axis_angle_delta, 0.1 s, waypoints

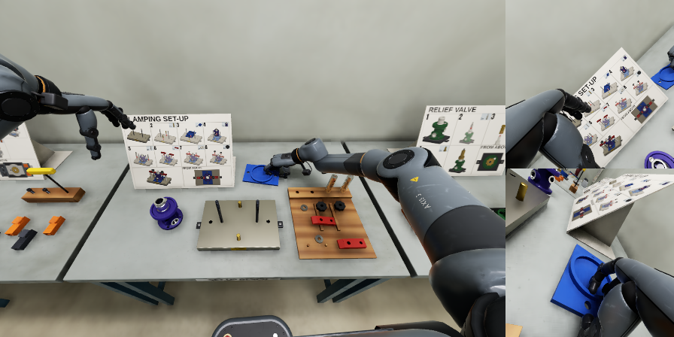R 673 -142 -4, 5 13 -99, 38 92 14, 15, tips 17 25 108, 26 69 108, 6 44 67, -13 41 59. L 521 318 345, 0 0 -100, -98 22 0, 96, tips 17 13 122, 29 -106 123, 6 -107 125, -18 -107 121. Base. Head -4 47. Camera 129 -5 630, 68 -4 -73, -6 -100 0

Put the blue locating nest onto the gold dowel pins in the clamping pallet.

right position: 0.0 0.1 0.7; rotation: 0.74 -0.42 0.53 0.4; gripper: 0.1; thumb: 0.3 2.2 -1.0; index: -0.2 -2.2 -1.2; middle: 0.0 0.0 -0.3; ring: 0.0 0.1 -0.2
left position: 0.1 0.0 0.0; thumb: 0.0 0.0 0.0; index: 0.0 0.0 0.0; middle: 0.0 0.0 0.0
base: 0.0 0.0 0.0
head: -1.0 0.2
